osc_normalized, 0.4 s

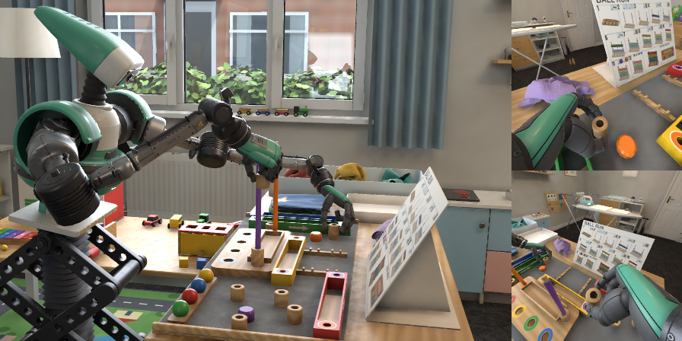R 549 -200 277, -9 52 -85, 99 17 0, 14, tips 16 26 124, 15 66 125, 7 45 63, -10 43 56, -22 42 51. L 705 241 44, -14 -51 -85, -96 26 0, 38, tips 15 -20 124, 24 -73 126, 7 -73 125, -10 -40 66, -21 -39 60. Base. Camera 731 -1541 549, -14 97 -19, 99 15 1

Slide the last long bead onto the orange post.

[0.000, 0.000, 0.000, 0.000, 0.000, 0.000, 0.99, 0.000, 0.000, 0.000, 0.000, 0.000, 0.000, 0.000, 0.000, 0.000, 0.000, 0.000, 0.000, 0.000, 0.000, 0.000, 0.000, 0.000, 0.000, 0.000, 0.000, 0.000, 0.49, 0.001, -0.028, 0.000, 0.003, 0.054, 0.000, 0.000, 0.040, 0.000, 0.000, 0.000, 0.000, 0.000, 0.000, 0.000, 0.000, 0.000, 0.000]
